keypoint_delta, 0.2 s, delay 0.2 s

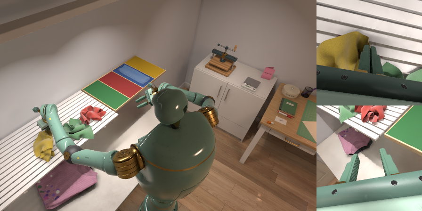R -51 1045 1059, -84 50 -22, -25 0 97, 44. L -584 1102 863, -34 93 17, 58 6 81, 2. Base. Camera 2302, 5 70 71, 100 -8 0

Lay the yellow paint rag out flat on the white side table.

R500500500 L490446474500500497505501505 B500500500
